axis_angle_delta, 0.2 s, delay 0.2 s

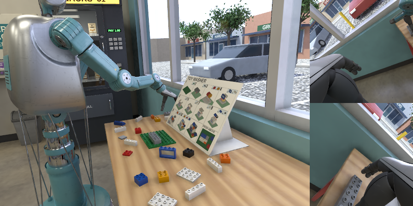R 635 -243 46, 0 -1 -100, 83 -56 0, 96, tips 15 -12 123, 22 106 124, 4 107 125. L 396 104 243, 0 0 -100, -100 0 0, 96, tips 15 12 123, 21 -106 124, 4 -106 125. Base. Camera -250 -1079 385, 65 72 -24, 73 -68 -7

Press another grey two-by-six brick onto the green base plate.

right position: -0.1 -0.1 0.0; thumb: 0.0 0.0 0.0; index: 0.0 0.0 0.0; middle: 0.0 -0.1 0.0
base: 0.0 0.0 0.0
